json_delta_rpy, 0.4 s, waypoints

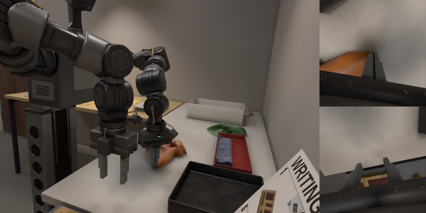R 483 -346 863, 0 0 -100, 100 0 0, 50. L 503 -125 802, 0 0 -100, -64 -76 0, 2. Base. Camera 765 -765 1161, -36 91 -22, 93 38 5

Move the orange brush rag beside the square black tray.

{"right": {"position": {"x": 0.1, "y": 0.1, "z": 0.0}, "rotation": {"roll": -0.4, "pitch": 0.3, "yaw": 0.0}, "grip": 0.48}, "left": {"position": {"x": 0.2, "y": -0.3, "z": 0.3}, "rotation": {"roll": 0.0, "pitch": 0.0, "yaw": -2.3}, "grip": 0.14}}
